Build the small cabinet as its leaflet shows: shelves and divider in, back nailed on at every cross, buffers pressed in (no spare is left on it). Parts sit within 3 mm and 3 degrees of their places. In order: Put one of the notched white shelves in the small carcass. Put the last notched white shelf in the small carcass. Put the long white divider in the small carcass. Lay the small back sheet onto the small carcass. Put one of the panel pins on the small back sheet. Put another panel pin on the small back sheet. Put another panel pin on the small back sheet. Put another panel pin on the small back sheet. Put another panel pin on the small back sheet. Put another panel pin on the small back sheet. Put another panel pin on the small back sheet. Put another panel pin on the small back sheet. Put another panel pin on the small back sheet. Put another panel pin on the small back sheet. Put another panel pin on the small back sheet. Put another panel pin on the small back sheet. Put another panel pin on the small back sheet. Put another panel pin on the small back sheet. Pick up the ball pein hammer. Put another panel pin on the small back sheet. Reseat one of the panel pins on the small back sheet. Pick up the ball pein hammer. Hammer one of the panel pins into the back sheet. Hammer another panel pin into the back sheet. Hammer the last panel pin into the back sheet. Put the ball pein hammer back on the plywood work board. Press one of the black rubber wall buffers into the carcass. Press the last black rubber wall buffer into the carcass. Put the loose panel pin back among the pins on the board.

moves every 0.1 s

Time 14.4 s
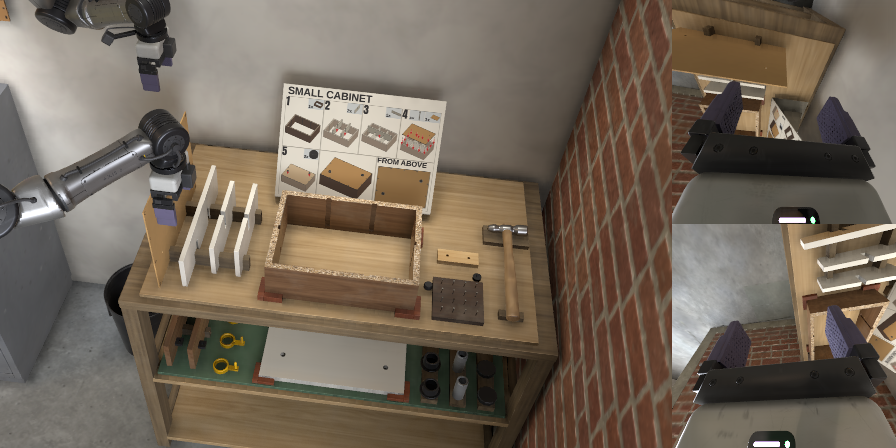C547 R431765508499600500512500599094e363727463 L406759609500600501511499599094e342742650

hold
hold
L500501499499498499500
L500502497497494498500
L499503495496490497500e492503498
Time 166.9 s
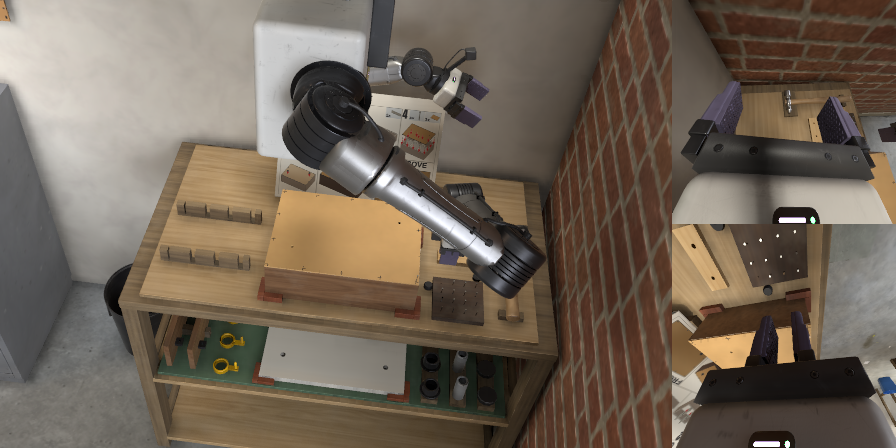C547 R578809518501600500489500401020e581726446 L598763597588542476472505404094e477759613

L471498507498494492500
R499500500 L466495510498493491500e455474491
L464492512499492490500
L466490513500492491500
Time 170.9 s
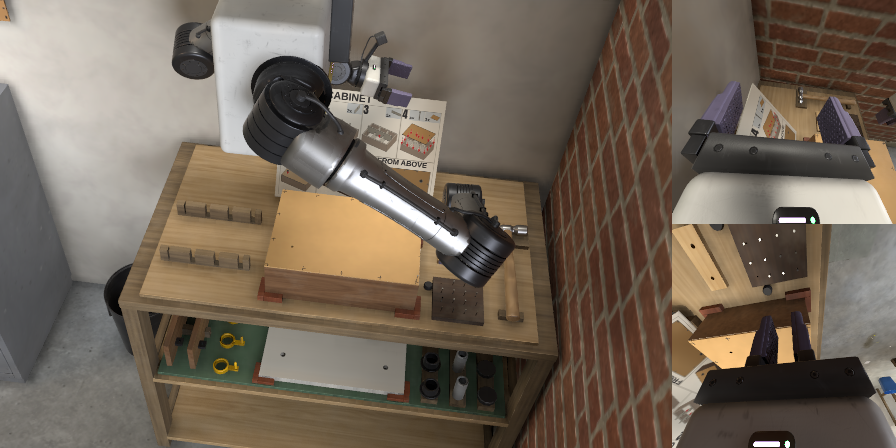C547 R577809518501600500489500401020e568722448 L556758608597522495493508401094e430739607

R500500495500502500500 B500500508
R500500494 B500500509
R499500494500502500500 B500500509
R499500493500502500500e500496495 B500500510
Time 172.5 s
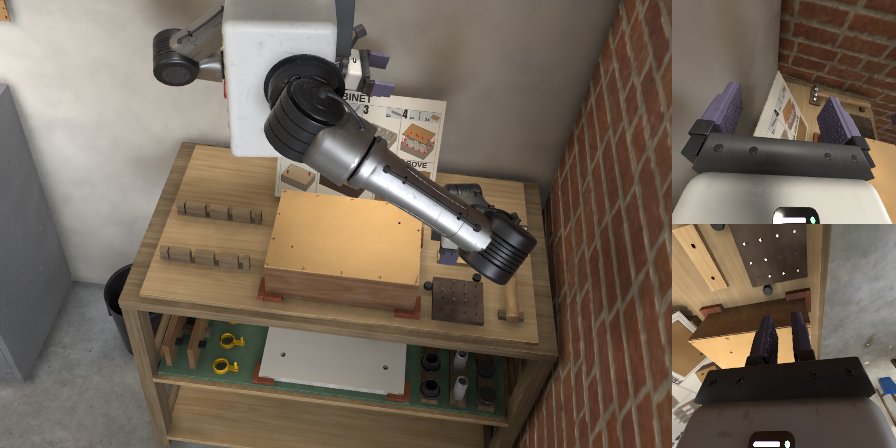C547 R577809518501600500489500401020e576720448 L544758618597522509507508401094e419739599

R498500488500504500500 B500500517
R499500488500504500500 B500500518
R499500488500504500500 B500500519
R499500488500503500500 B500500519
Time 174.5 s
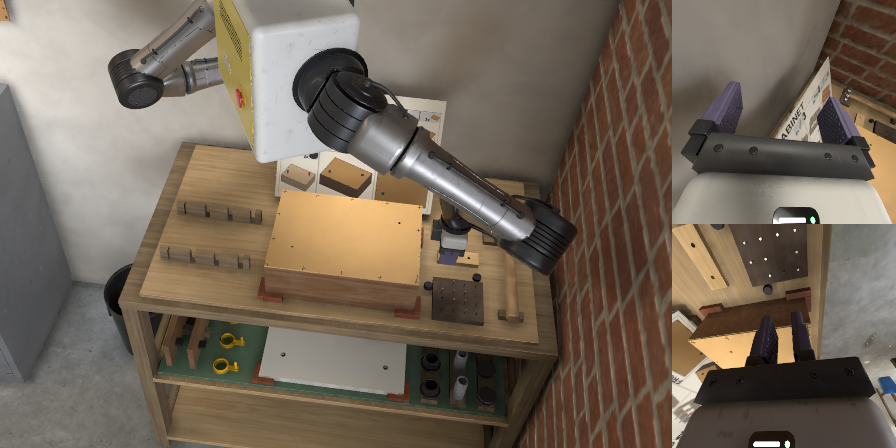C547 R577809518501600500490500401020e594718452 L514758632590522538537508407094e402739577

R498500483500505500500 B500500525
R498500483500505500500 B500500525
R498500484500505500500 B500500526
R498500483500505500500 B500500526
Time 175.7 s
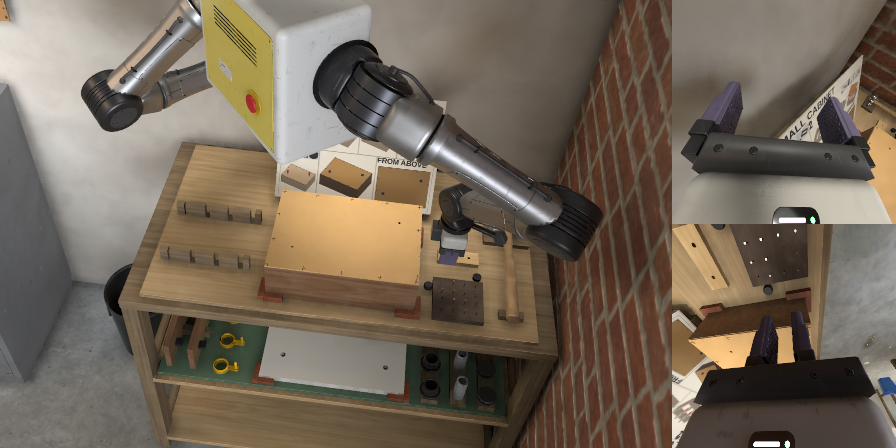C547 R577809518501600500490501401020e605715458 L491758637579522557557508418094e393739557

R498500483499506500500 B500500527
R498500482499505500500 B500500527
R497500482500505500500 B500500527
R497500482500506500500 B500500527
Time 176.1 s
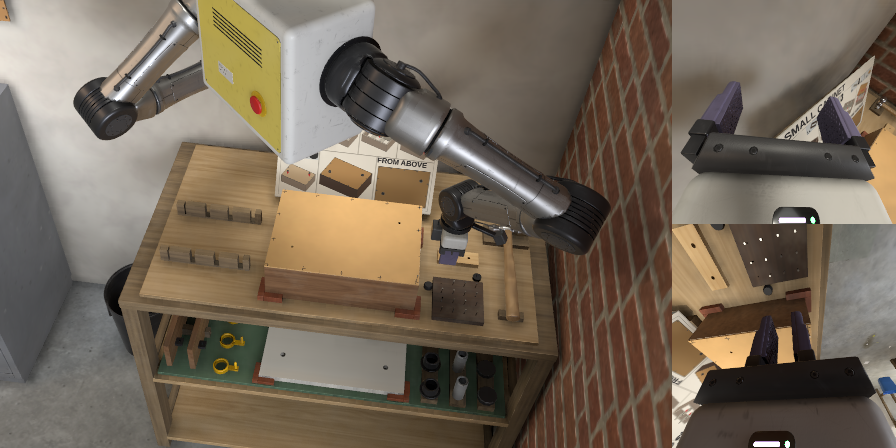C547 R577809518501600500489500401020e609714461 L483758637575522562562508422094e391739550

R498500482500505500500 B500500527
R498500482500505500500 B500500528
R498500482500505500500 B500500528
R498500482500506500500 B500500527
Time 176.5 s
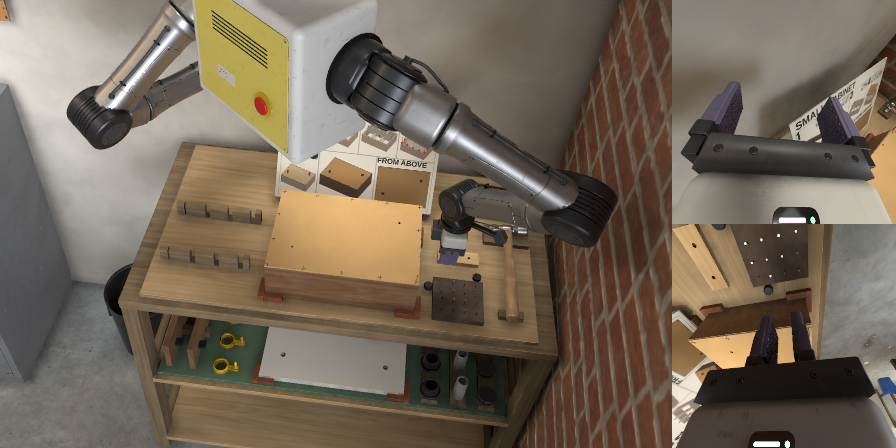C547 R578809518501600500490500401020e612713464 L474758636569522569569508428094e390739543

R497500482500506500500 B500500527
R497500482500505500500 B500500527
R498500483500505500500 B500500527
R498500482500505500500 B500500527
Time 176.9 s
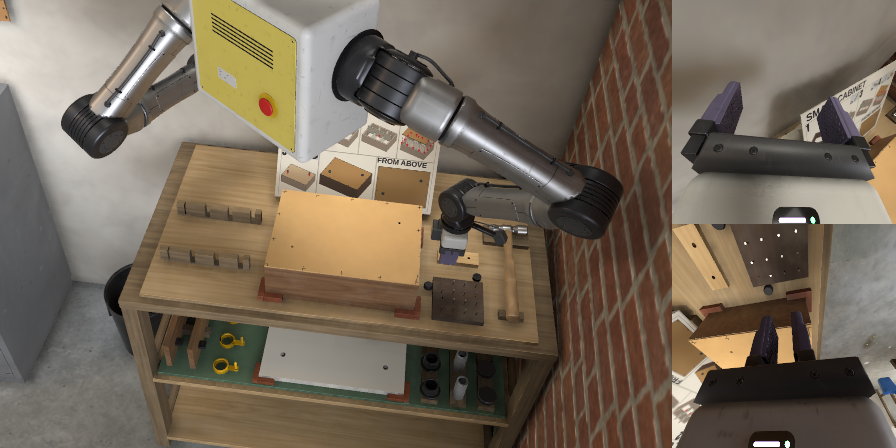C547 R578809518501600500490500401020e615712467 L466758635564522574574508434094e389739536

R498500482500506500500 B500500527
R497500482500505500500 B500500527
R497500483500505500500 B500500526
R498500483500505500500 B500500526
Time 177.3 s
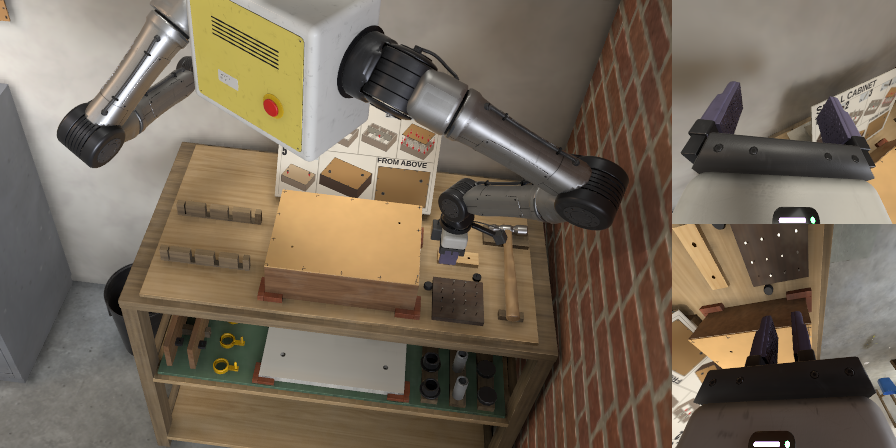C547 R577809518501600500490500401020e618710471 L458758634558522578579508439094e389739529

R498500483500506500500 B500500526
R498500483500505500500 B500500526
R498500483500505500500 B500500525
R498500483500505500500 B500500525
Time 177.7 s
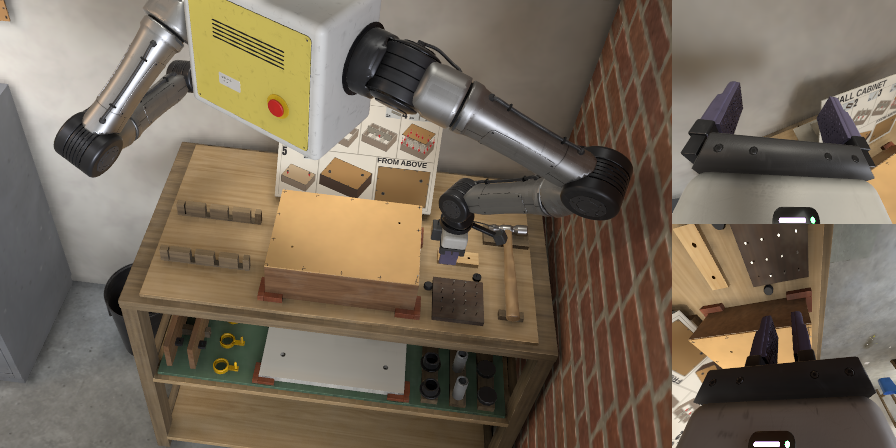C547 R577809518501600500489500401020e621708476 L450758632552522583583508445094e389739522

R498500484500505500500 B500500525
R498501484500505500500 B500500525
R498500484500505500500 B500500525
R498500484499505500500 B500500524
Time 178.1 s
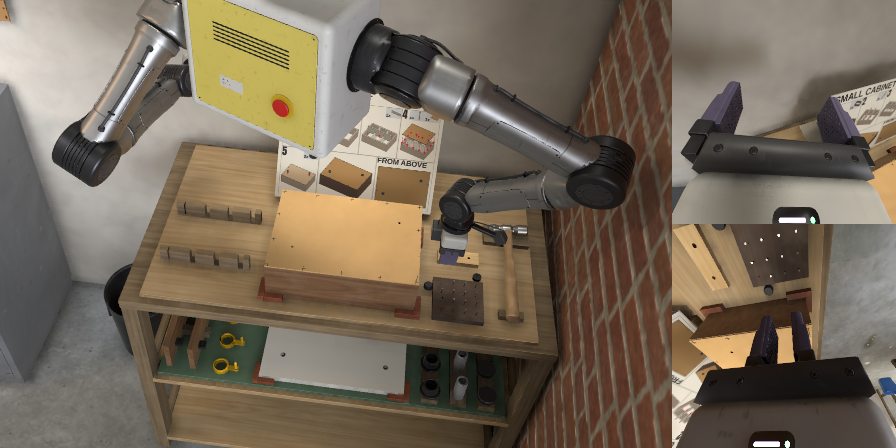C547 R577809518501600500490500401020e624707481 L443758629546522586587508451094e390739515

R498500485500504500500 B500500524
R498500485500504500500 B500500524
R498500484500505500500 B500500524
R498500485500505500500 B500500523
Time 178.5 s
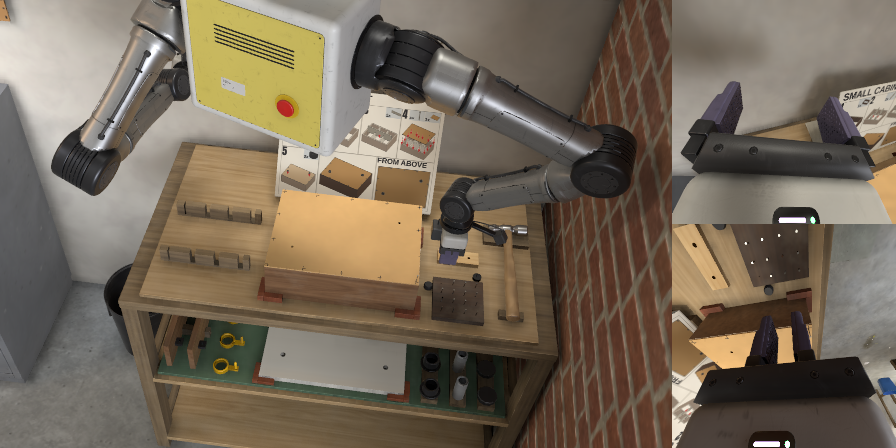C547 R578809518501600500490500401020e626705487 L437758626541522589590508457094e391739509

R498500486500505500500 B500500522
R498500486500504500500 B500500522
R498500486500504500500 B500500522
R499500486500504500500 B500500521
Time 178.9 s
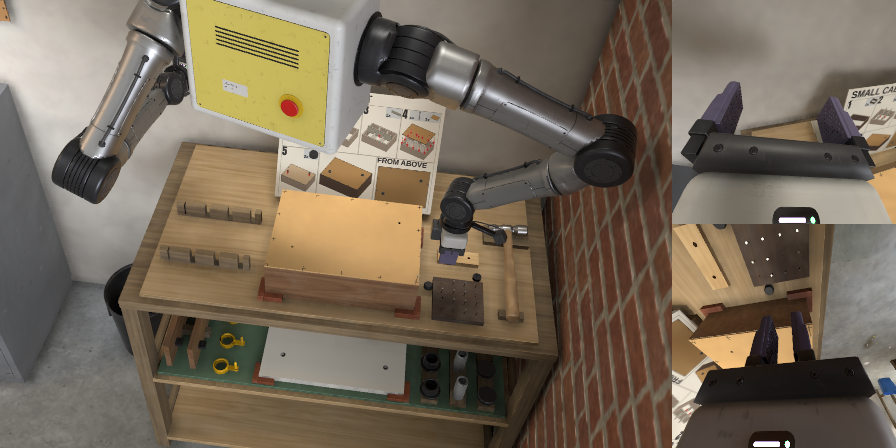C547 R577809519501600500490500401020e628704493 L430758623534522591593508463094e393739503

R499500486500504500500 B500500521
R499500486500504500500 B500500520
R498500487500504500500 B500500520
R498500487499504500500 B500500520
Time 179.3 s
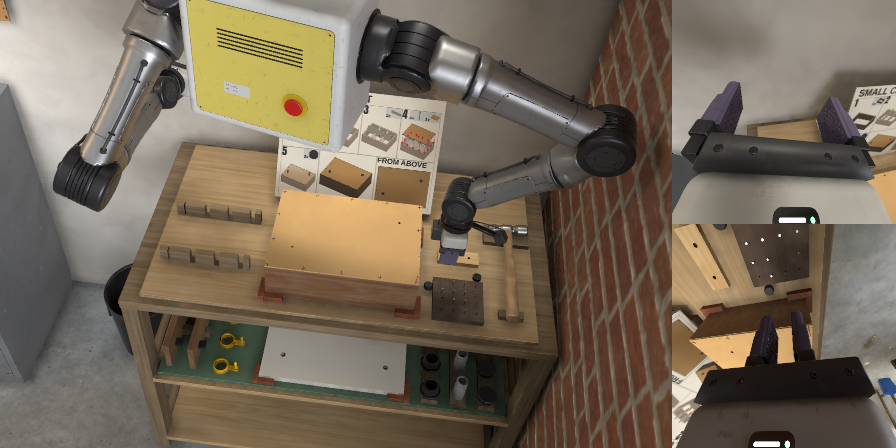C547 R578809519501600500490500401020e630703499 L425758620529522593595508469094e395739498

R498500487499504500500 B500500519
R499500488500504500500 B500500518
R499500488500503500500 B500500518
R499500489500503500500 B500500518
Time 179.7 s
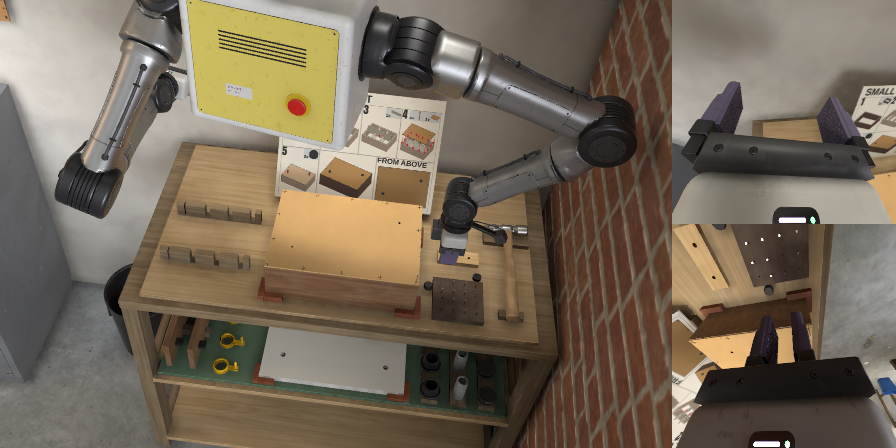C547 R578809519501600500490500401020e631703505 L421758617525522594596508473094e396739493

R498500489500503500500 B500500517
R499500489500504500500 B500500516
R499500489500503500500 B500500516
R499500490500503500500 B500500516
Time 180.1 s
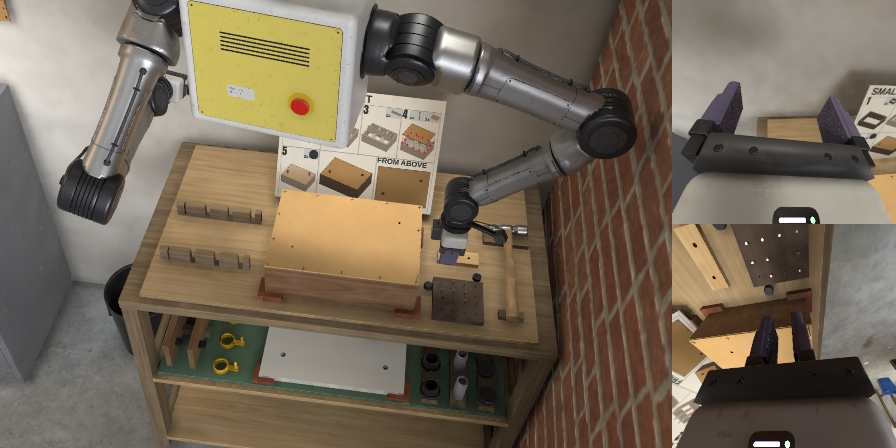C547 R578809519501600500490500401020e632703510 L417758614520522595597508478094e398739489

R499500491500503500500 B500500515
R499500491500503500500 B500500514
R499500491500503500500 B500500513
R499500491e500500501 B500500513
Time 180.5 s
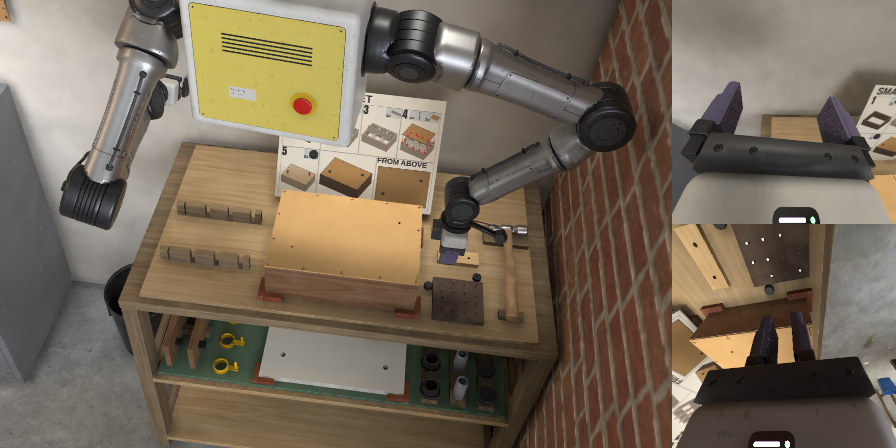C547 R578809519501600500490500401020e633703515 L413758611516522596598508482094e400739486

R499500492500502500500 B500500513
R499500493500502500500 B500500512
R499500492500503500500 B500500511
R499500493 B500500511
